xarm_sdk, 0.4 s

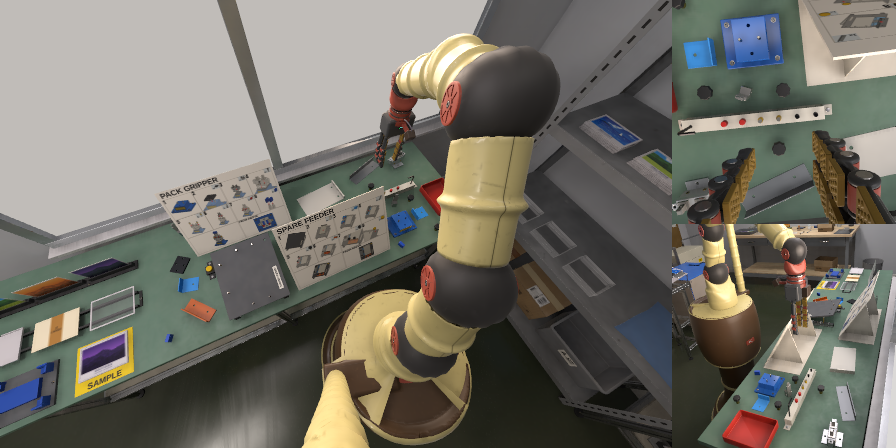R 630 -89 311, -1 0 -100, -22 98 0, 49. Base. Camera 43 181 953, 47 -6 -88, -13 -99 0
arm.set_servo_cartesian([629.9, -88.5, 310.7, -180.0, -0.3, -167.4])
arm.set_gripper_position(317)
base.move(0.0, 0.0, 0.0)

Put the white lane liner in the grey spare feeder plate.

arm.set_servo_cartesian([695.8, -23.0, 285.7, -180.0, -0.2, -162.4])
arm.set_gripper_position(192)
base.move(0.1, -0.1, 0.0)
